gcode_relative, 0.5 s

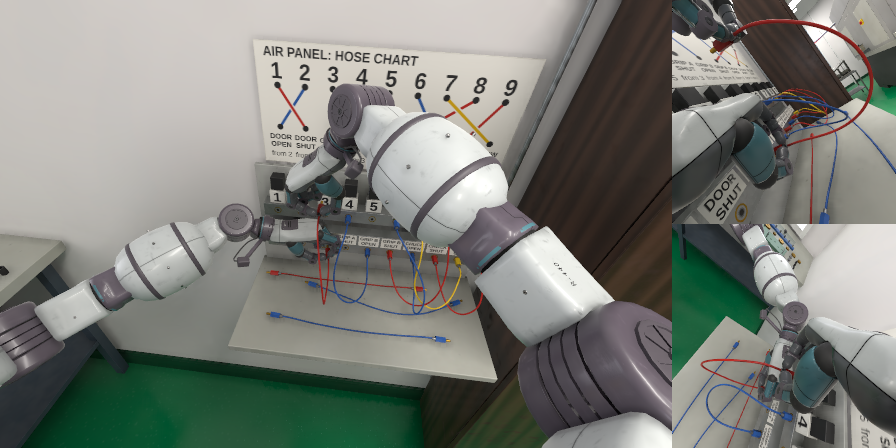R 741 172 300, 25 -12 -96, -27 95 -19, 0, tips 25 44 133, 27 71 136, 8 56 79. L 795 174 125, 38 -48 -79, -41 68 -61, 0, tips 25 -44 133, 28 -71 136, 9 -56 79. Base. Camera 276 -102 708, 70 35 -63, 48 -88 4

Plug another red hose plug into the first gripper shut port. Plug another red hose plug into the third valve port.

T1 G91 G1 X0.7 Y0.4 Z-0.1
T1 M100 (thumb) 0.0 -2.0 0.5
T1 M100 (index) 0.0 1.5 1.0
T1 M100 (middle) 0.0 0.0 -1.3
T2 G91 G1 X31.4 Y-34.6 Z-21.3 A-0.6 B1.3 C-1.0 S0.0
